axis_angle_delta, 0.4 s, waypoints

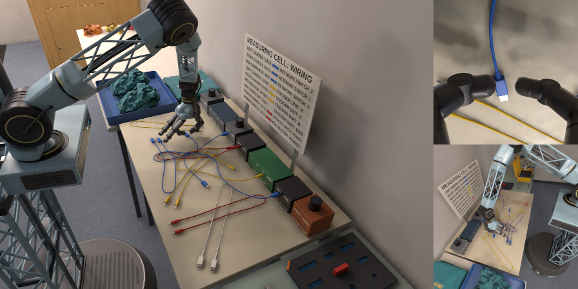R 560 361 31, -8 -2 -100, -96 -26 8, 21, tips 0 -23 158, 30 124 157, 0 21 160, -30 125 157. Base. Camera 413 -843 909, 19 76 -62, 97 -23 1

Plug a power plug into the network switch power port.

position: 0.0 0.0 1.8; rotation: 0.21 -0.98 0.00 4.5; gripper: 3.2; thumb: 0.0 -0.6 0.0; index: 0.0 0.0 0.0; middle: 0.0 0.5 0.0; ring: 0.0 0.0 0.0
base: 0.0 0.0 0.0
